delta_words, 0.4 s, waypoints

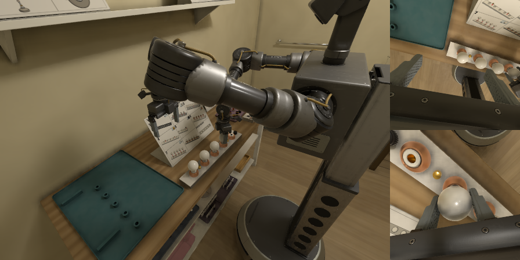R 119 649 792, 0 100 0, 23 0 -97, 51. L -143 399 586, 0 100 0, 58 0 82, 110. Base. Camera 722, -4 59 81, 100 7 0

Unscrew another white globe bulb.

R up 1 ccw 48 close 4 L right 0 B500500500
